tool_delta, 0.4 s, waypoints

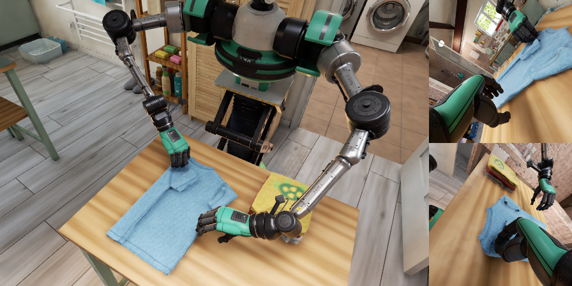R -77 721 638, 0 100 -1, 70 -1 -71, 1, tips 15 40 123, 21 55 124, 4 58 124, -13 53 122, -28 55 109. L 38 691 350, -46 89 -7, 82 39 -42, 46, tips 15 -16 124, 21 -77 125, 4 -77 126, -13 -78 122, -27 -80 109. Base. Camera 745, 4 70 71, 100 -6 0

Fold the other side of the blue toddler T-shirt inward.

R497505461500500500519t500490501i500509501m500506501r500512500l501511500 L500500500500500500499t500500500i500501500m500500500r500500500l500500500 B500500500
